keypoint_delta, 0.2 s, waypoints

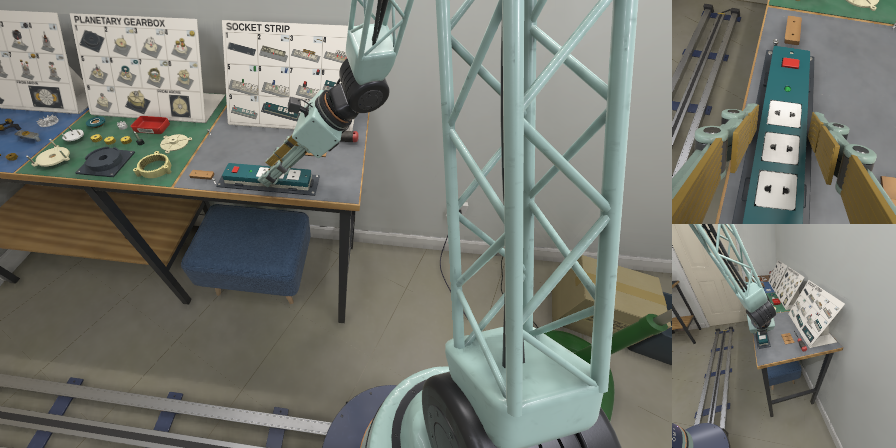R -173 544 642, -68 73 9, 13 0 99, 62. Base. Camera 590, 0 77 64, 100 0 0

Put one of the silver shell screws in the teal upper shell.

R500498500499500494501500506 B500500500
